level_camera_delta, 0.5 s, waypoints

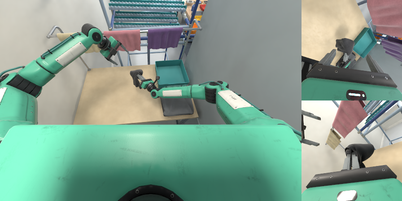R -92 619 550, -66 -7 75, 60 55 58, 4. L -200 459 572, 38 87 32, 66 -50 56, 100. Base. Head 0 62. Camera 900, 0 89 47, 100 0 0

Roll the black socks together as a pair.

R496496503528505476496 L500500500 B500500500 E500500
